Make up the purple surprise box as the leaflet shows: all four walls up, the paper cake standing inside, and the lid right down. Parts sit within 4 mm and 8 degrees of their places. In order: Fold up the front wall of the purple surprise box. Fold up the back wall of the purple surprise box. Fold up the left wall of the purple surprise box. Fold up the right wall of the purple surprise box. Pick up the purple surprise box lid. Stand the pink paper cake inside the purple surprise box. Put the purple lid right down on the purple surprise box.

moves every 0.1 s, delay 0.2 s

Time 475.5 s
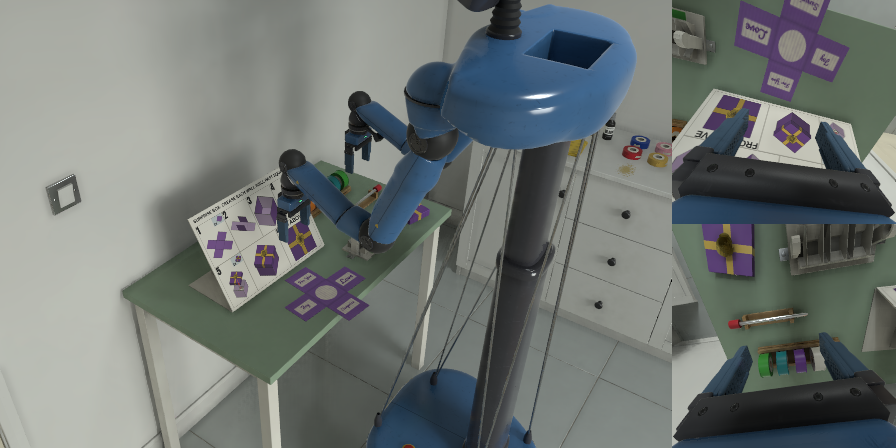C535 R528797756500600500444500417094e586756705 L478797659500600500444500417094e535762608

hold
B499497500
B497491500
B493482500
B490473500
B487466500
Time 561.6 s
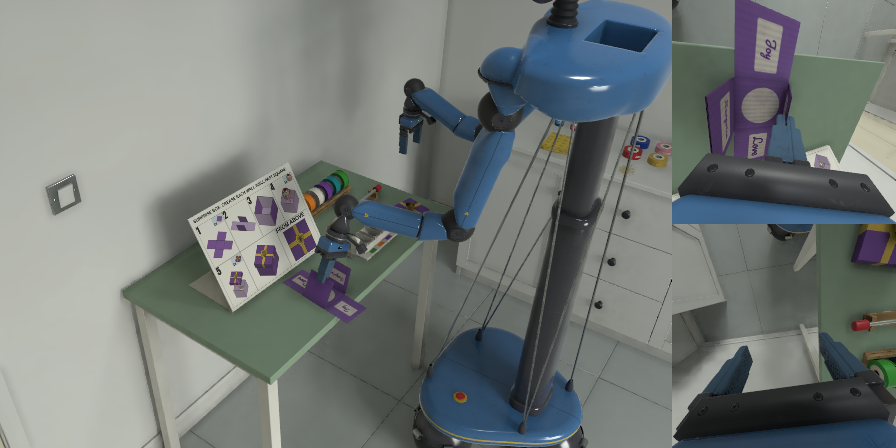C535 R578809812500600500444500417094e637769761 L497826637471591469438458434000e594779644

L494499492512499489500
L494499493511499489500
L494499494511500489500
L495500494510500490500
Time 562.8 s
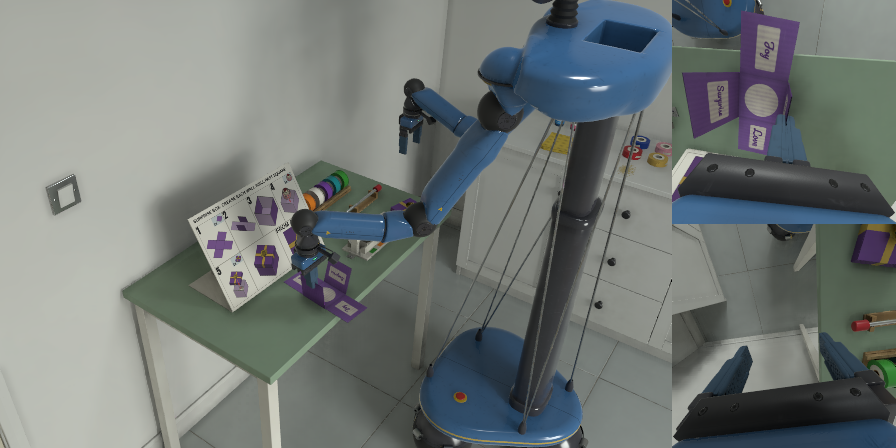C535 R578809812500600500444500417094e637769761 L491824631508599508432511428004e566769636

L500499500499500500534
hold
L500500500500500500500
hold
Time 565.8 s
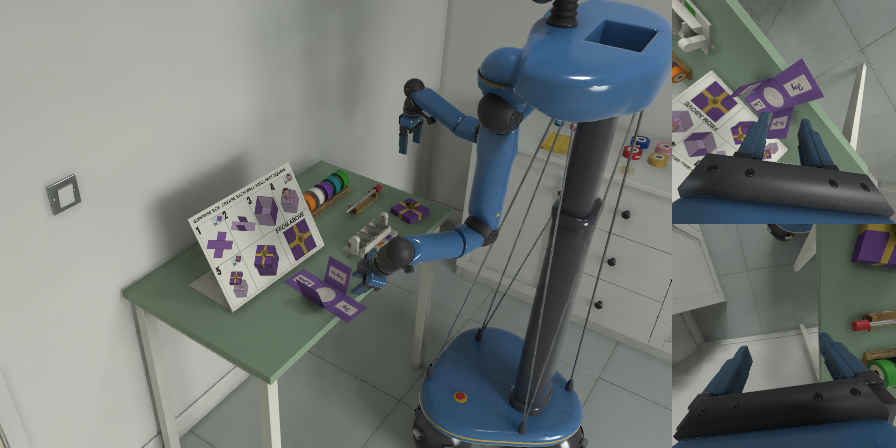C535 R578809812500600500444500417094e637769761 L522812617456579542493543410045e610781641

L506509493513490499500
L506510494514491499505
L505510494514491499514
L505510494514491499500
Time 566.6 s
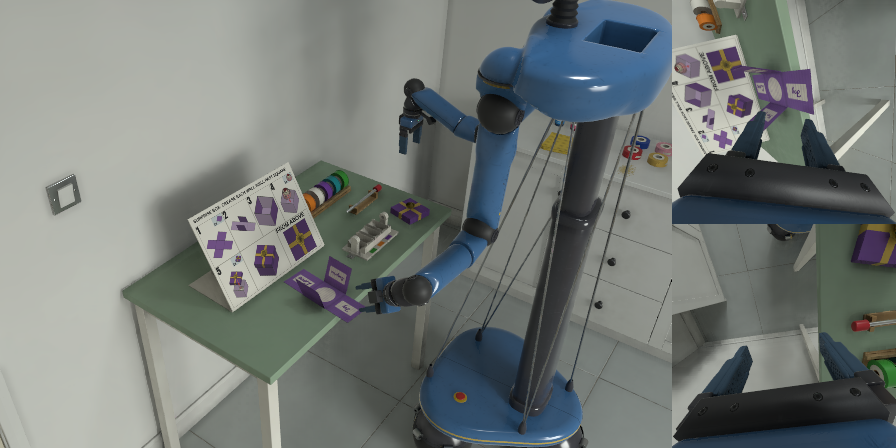C535 R578809812500600500444500417094e637769761 L526820611442559557517577438055e610781640

L507512501514493499500
L506514504515493499500
L505515508516494499500
L504516510516496500500
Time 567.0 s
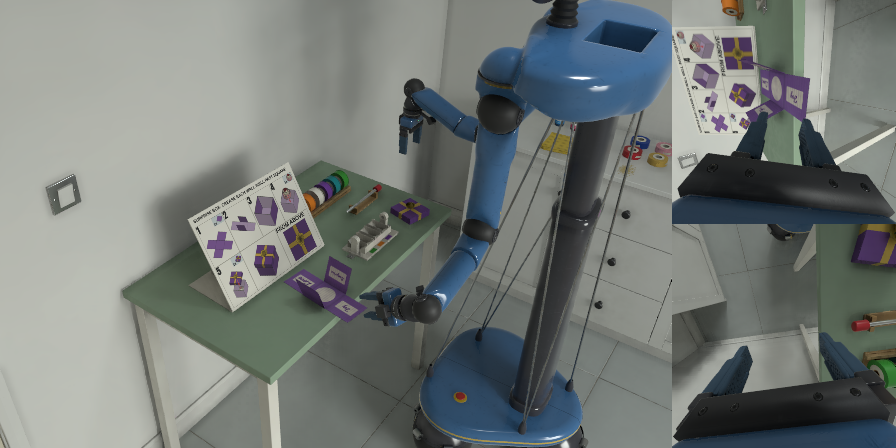C535 R578809812500600500444500417094e637769761 L529825611436547561524588459040e610781640

L503517511515498502500
L499518509514499505500
L496517504512499509500
L495513499508499511500
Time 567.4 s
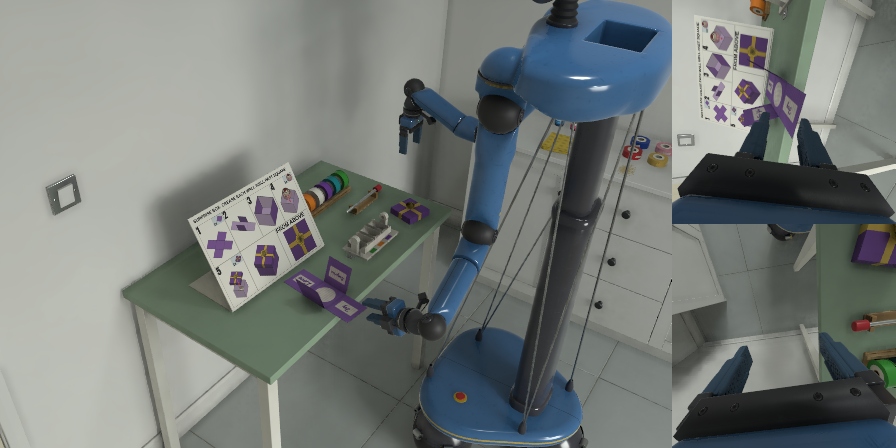C535 R578809812500600500444500417094e637769761 L531833615432530567526595483040e609781638

L496509496503500511500
L497506496500500509500
L498505498499500506500
L496505503501501505500
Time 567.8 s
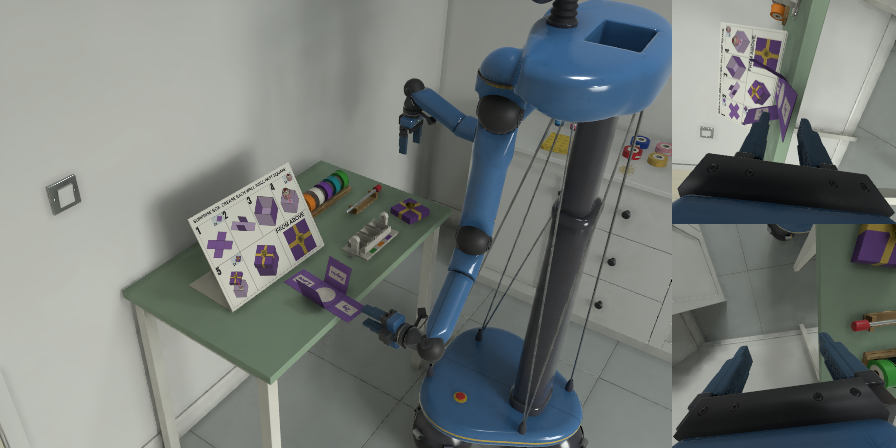C535 R578809812500600500444500417094e637769761 L529839615428511569511599496040e602779626

L493504508503501504492
L489503510503500503500
L488503511502500502484
L489502509
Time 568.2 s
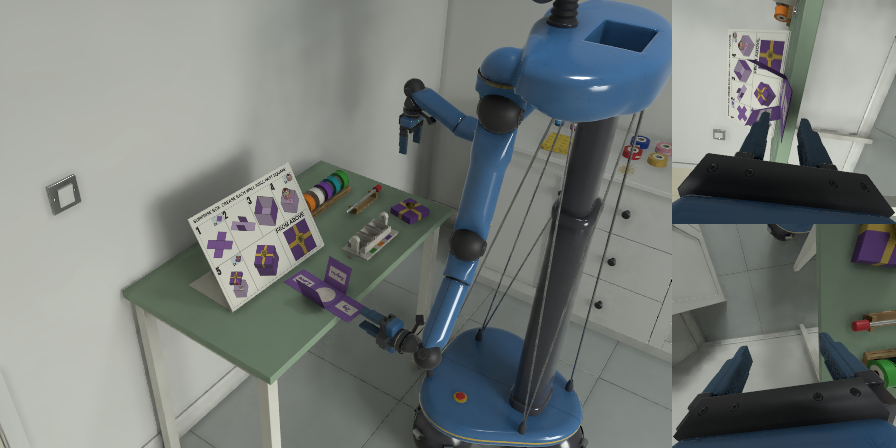C535 R578809812500600500444500417094e637769761 L527841616428503569502600498040e596777618

L490501508500500500492
L493500507
L496499505
L498500503
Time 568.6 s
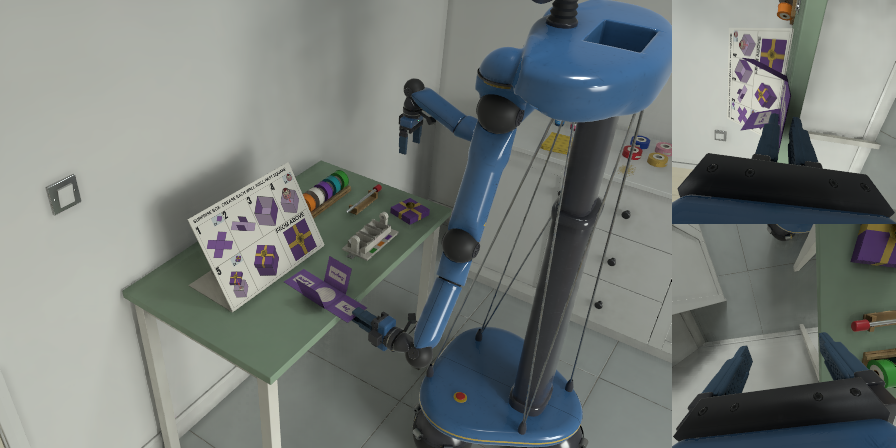C535 R578809812500600500444500417094e637769761 L522842621428500569500600500016e591775615

hold
hold
L500500499500500500484
hold
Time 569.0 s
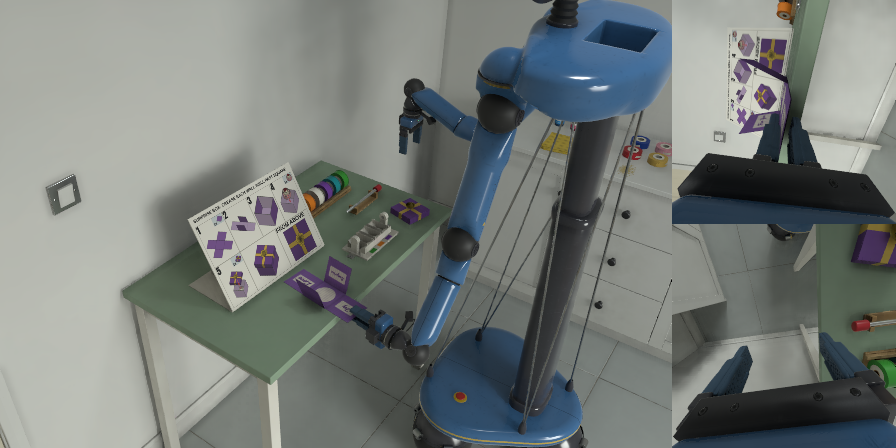C535 R578809812500600500444500417094e637769761 L521842622428500569500600499016e591775617

hold
hold
hold
hold
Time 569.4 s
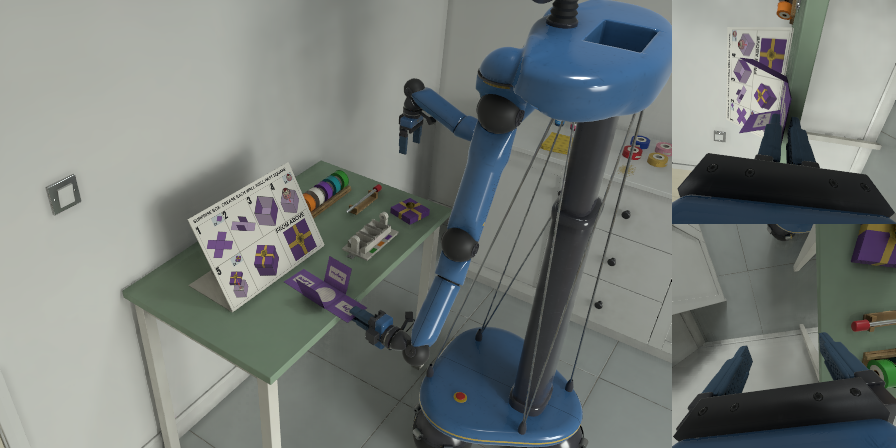C535 R578809812500600500444500417094e637769761 L521842622428500569500600499006e591775616

hold
hold
L501498500498500497500
L501495499495500495500
L501494500493500493500
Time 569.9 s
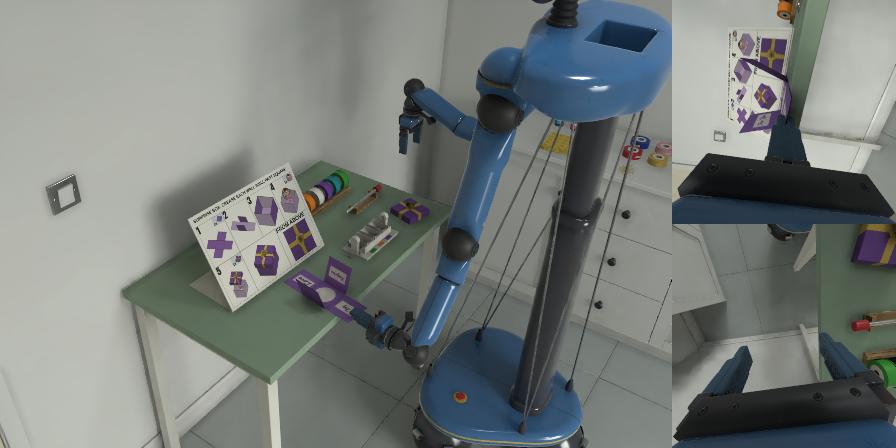C535 R578809812500600500444500417094e637769761 L521841622428501569500600499000e591775616

L500494500493500492500
L499494501493500492500
L498494501492500492500
L499494501492500492500
